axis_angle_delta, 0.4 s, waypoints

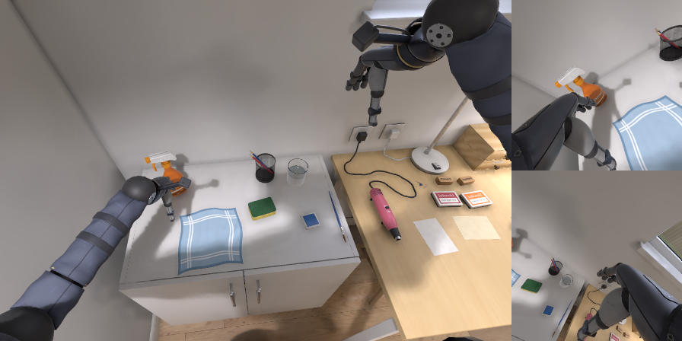R 542 -275 1310, 0 0 -100, 100 0 0, 96, tips 15 -12 123, 21 106 124, 4 106 125, -13 107 122, -28 104 102. L 591 206 936, -5 -7 -100, -99 -12 6, 96, tips 15 12 123, 21 -106 124, 4 -106 125, -13 -107 122, -28 -104 102. Camera 126 -9 1629, 63 -7 -77, -11 -99 0

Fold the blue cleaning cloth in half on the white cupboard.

right position: 0.0 0.0 0.0
left position: -6.1 -1.0 -11.4; rotation: -0.12 -0.87 -0.48 5.8; thumb: 0.0 0.0 0.0; index: 0.0 0.0 0.0; middle: 0.0 0.0 0.0
